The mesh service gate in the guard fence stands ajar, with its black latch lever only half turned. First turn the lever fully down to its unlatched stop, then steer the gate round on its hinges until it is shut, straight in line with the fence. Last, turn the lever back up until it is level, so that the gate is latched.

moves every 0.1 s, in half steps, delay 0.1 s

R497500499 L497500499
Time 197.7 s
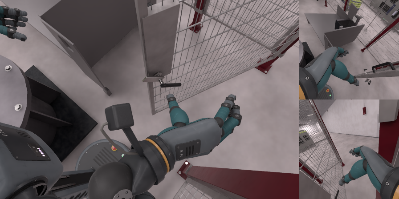C569 R520582281522556580597482486096t515488623i521606624m504606625r487607622l472604602e508607206 L413582333578559519542473413096t515512623i521394624m504394625r487393622l472396602e321557304

R497502499 L497502499
R497508499e500510500 L497510499e500508500
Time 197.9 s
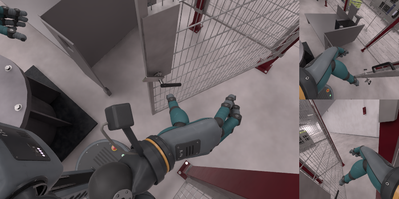C569 R520582281522557580597482486096t515488623i521606624m504606625r487607622l472604602e508608205 L413582333578560519542473413096t515512623i521394624m504394625r487393622l472396602e321557304

R499518498e501520502 L497520499e500520500
R499528498e501530502 L497528499e502530499
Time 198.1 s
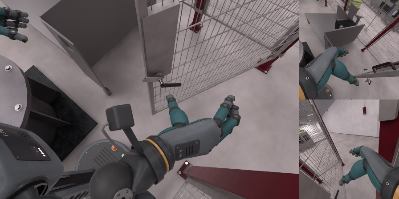C569 R520585281522557580597482486096t515488623i521606624m504606625r487607622l472604602e508610205 L413585333578560519542473413096t515512623i521394624m504394625r487393622l472396602e321559304

R497536499e501538502 L499534498e503536501
R497544499e499544498 L499542498e501540502
